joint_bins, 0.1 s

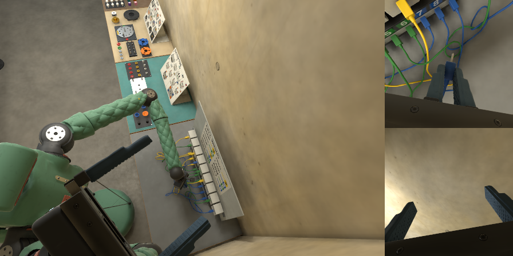R joints 113 1 0 83 42 -102 31, 635 -122 2211, 77 64 0, 59 -72 -36, 110. L joints 74 45 -99 112 55 -61 48, 731 124 1019, 30 -16 -94, -47 -88 0, 15. Torso joints 930. Base. Camera 636 -172 2463, 9 45 -89, 100 -1 10

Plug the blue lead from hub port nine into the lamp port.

128 128 128 128 128 128 128 255 128 121 129 122 127 120 150 0 128 128 128 128
